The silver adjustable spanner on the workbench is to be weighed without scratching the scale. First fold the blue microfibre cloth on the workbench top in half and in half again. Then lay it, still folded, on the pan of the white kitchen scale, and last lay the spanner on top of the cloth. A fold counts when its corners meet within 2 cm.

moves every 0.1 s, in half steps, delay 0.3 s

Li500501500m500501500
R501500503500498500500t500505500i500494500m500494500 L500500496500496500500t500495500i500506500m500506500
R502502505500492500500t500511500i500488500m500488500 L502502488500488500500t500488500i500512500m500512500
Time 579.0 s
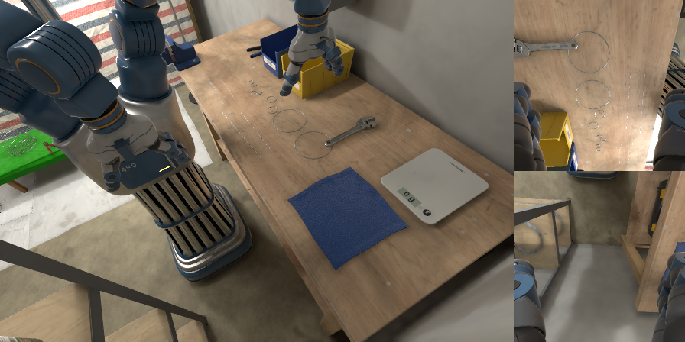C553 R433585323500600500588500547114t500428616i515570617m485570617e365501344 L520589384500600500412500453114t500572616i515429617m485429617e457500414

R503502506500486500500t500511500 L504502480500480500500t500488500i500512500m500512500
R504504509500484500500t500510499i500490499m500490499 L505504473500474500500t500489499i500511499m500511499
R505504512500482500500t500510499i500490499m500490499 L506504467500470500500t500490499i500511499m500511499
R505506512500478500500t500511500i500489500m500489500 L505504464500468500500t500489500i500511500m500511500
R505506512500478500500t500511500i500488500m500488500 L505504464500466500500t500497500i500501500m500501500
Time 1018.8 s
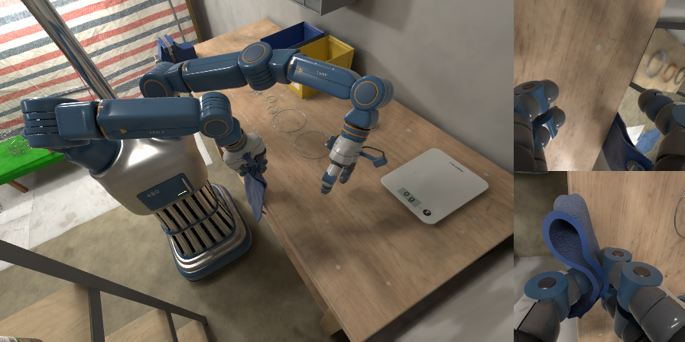C553 R481632355523596512585474545000t500488616i516507619m484507619e393569342 L530633338465585460450447431069t500547616i515455617m485455617e488592408

R517502511
hold
hold
hold
hold
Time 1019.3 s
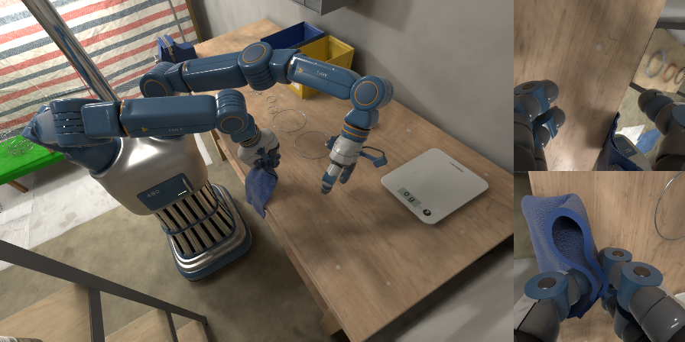C553 R489633358526595514584470545000t500488616i516507619m484507619e398574346 L530633338465585460450447431069t500547616i515455617m485455617e488592408

hold
hold
hold
hold
hold
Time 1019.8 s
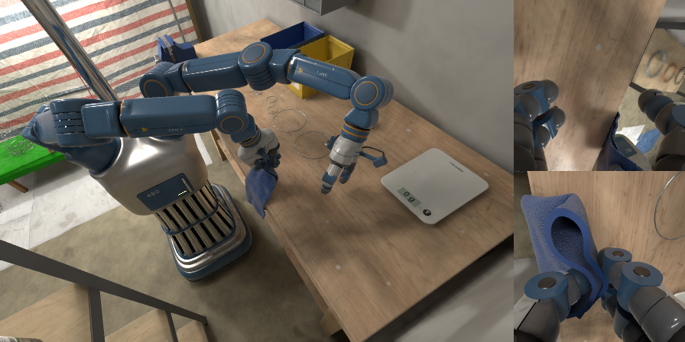C553 R489633358526595514584470545000t500488616i516507619m484507619e397573346 L530633338465585460450447431069t500547616i515455617m485455617e488592408

hold
hold
hold
hold
R514498507502500496500
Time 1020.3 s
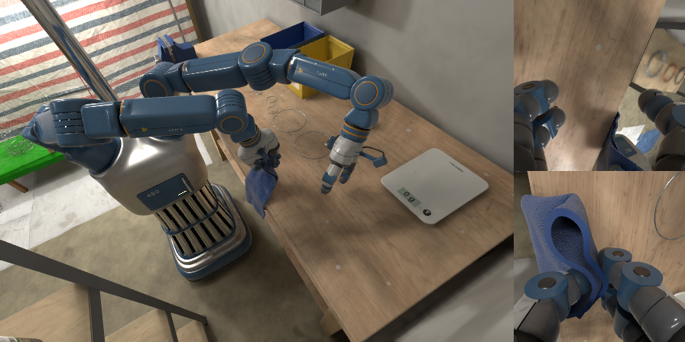C553 R489633358526595514584470545000t500488616i516507619m484507619e397573346 L530633338465585460450447431069t500547616i515455617m485455617e488592408

R527498514505500491500
R533500519506500489500
R533500519505500491500
R533498519504500488500
R533500519504500488500
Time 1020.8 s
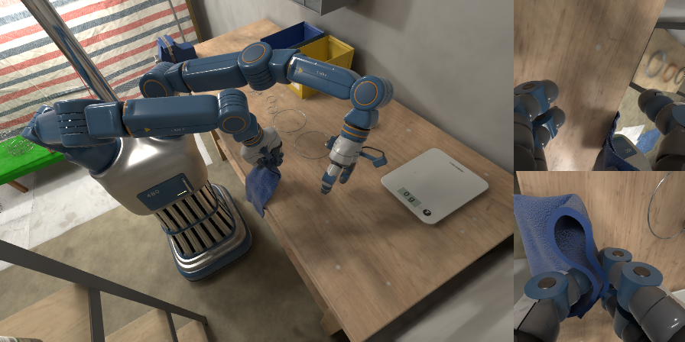C553 R492633360530594516583466544000t500488616i516507619m484507619e399576348 L530633338465585460450447431069t500547616i515455617m485455617e488592408

R532500517507500488500
R532500517507500488500
R532498517507500486500
R533500519508500484500
R532500517508500484500
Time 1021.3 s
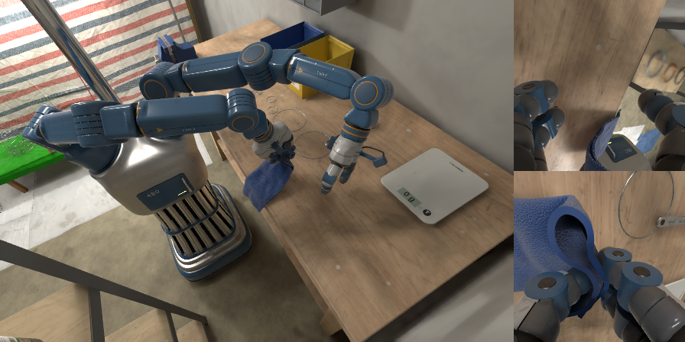C553 R501633365539590521579455542000t500489616i516507619m484507619e403581352 L530633338465585460450447431069t500547616i515455617m485455617e488592408

R532500517508500484500
R528498515508500484500
R520500513507500488500
R511500506504502493500
R504498502
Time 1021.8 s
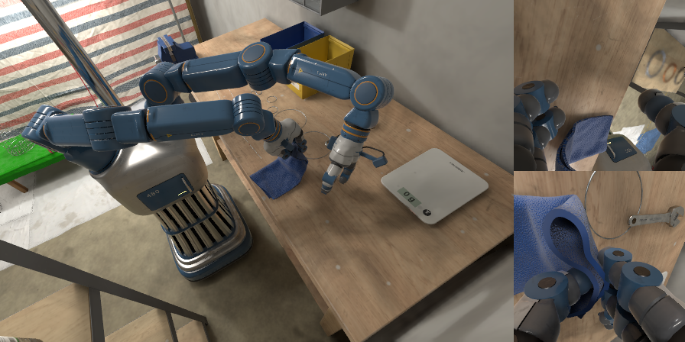C553 R510633370551581527572442538000t500489616i516508619m484508619e405585353 L530633338465585460450447431069t500547616i515455617m485455617e488592408

hold
hold
R489506494501496498500
R479512489502492496500
R476512485502490496500 L496498498501502498500
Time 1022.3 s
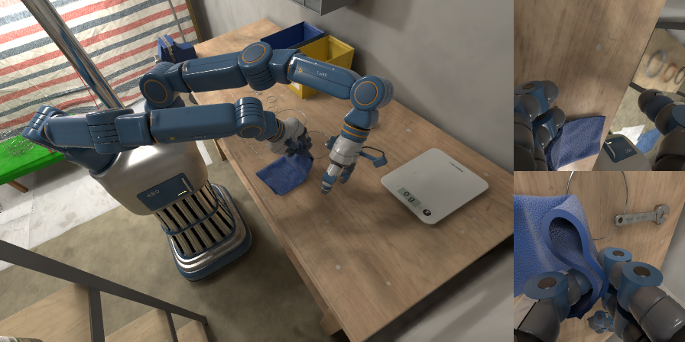C553 R512633371555578529569438536000t500489615i516508619m484508619e405586353 L530633338465585460450447431069t500547616i515455617m485455617e488592408

R476512485502488496500 L491498495502506496500
R479512484502490496500 L485496494502510496500
R481510485504492497500 L477496492503514495500
R481510488504492497500 L474494489502516492500
R485508490502492496500 L473494488503518490500
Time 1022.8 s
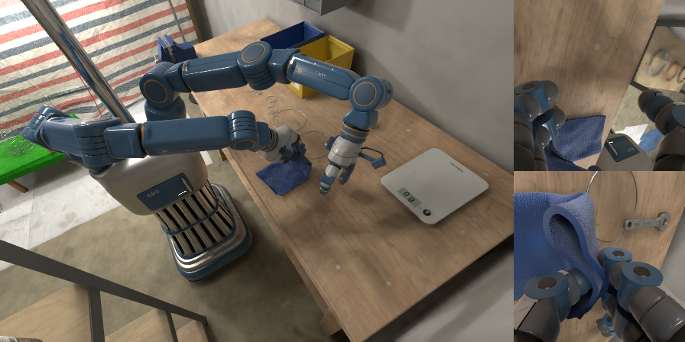C553 R507637367555576535564435541000t500489615i516508619m483508619e400586343 L528633337465586462447449432069t500547616i515455617m485455617e488591408

R486508488502492496500e486516475 L470494489503520490500
R486508488504492497500e484520474 L468494488503520490500
R486508488504494497500 L469494486503518490500
R485508490502494496500 L473494488502518492500
R487508491502494496500 L477494492503514495500
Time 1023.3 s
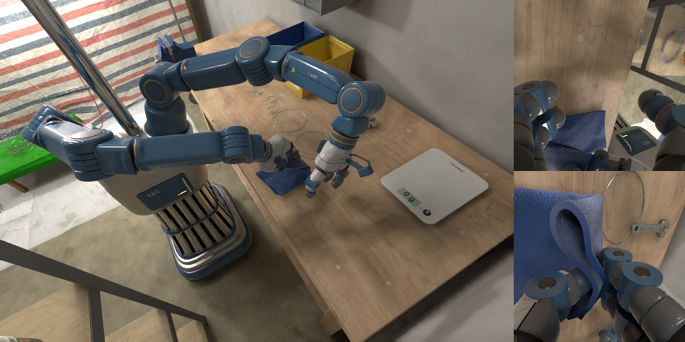C553 R503639364555573541559432544000t500489615i516508620m483508619e396589336 L521632334467590471432456442069t500547616i515455617m485455617e487587408

R492506494 L483496493503510495500
R495504497501498498500 L490498497502506496500
L496498500
hold
hold
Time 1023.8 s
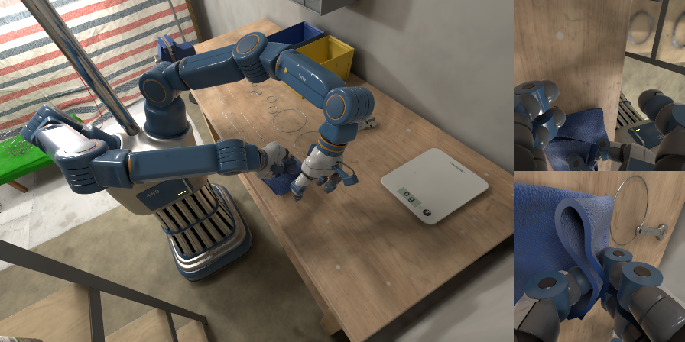C553 R500641361555571544555430545000t500489615i516508620m483508619e394591332 L515631331469592477423462449069t500547616i515455617m485455617e487585407

R498500499
R489504494500498500500
R481508488500496500500
R476512485502494501500
R476514485
R476518485501496498500
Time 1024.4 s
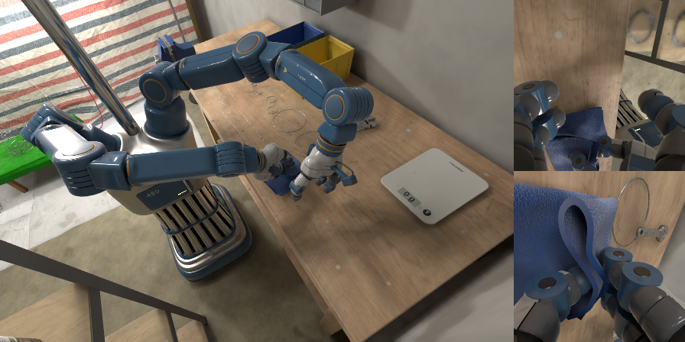C553 R498642360554571545554429546000t500489615i516508620m483508619e392592330 L515631332469592477423462449069t500547616i515455617m485455617e487585407

R478518486501494498500
R479516489
R483514489500496500500
R489508494
hold
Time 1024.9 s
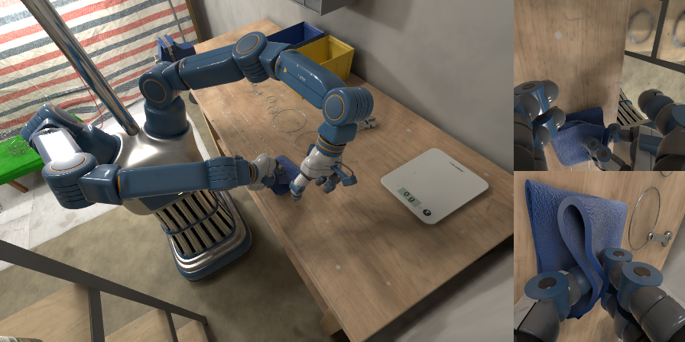C553 R492647356553570548552429547000t500489615i516508620m483508619e387595324 L515631331469592477423462449069t500547616i515455617m485455617e487585407

hold
hold
L503500508502492501500t500494500i500506500m500506500
L506500514506484501500t500489500i500511500m500511500
L508498523508478502500t500488500i500512500m500512500
L508498527511472501500t500491500
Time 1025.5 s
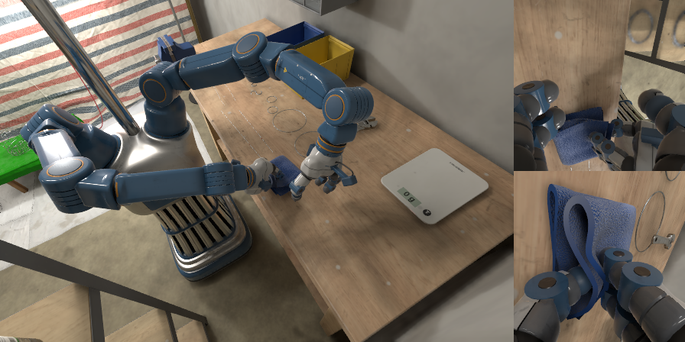C553 R491648355552570549551429548000t500489615i516508620m483507619e386595323 L515631332469592477423462449069t500547616i515455617m485455617e487584408

L509498530511468501500t500496499i500503499m500503499
L511498531512466502500t500498500i500502500m500502500
L513500532512466502500t500499500
L513500532512466502500t500494499i500506499m500505499
L509500530512466502500t500499500i500502500m500502500
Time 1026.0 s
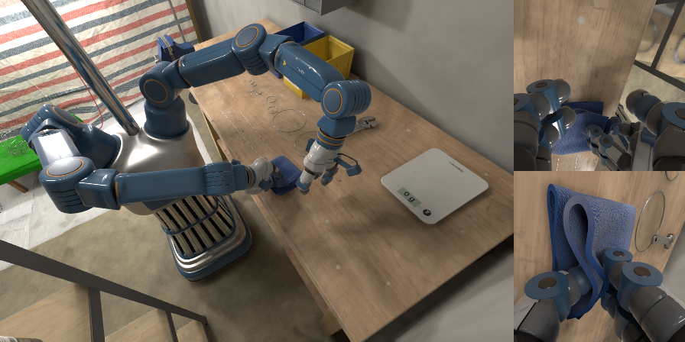C553 R491648355552570549551429548000t500489615i516508620m483507619e386595323 L518631338474594478439466428046t500535616i515466617m485466617e487580414

L507500531512466502500t500497500i500503500m500502500
L504500531512466502500t500493498i500506499m500506499
L500500530511466501500t500499500i500501500m500501500
L496502529511466501500t500495499i500504499m500505499
L494504529511466501500t500503502i500498501m500499501
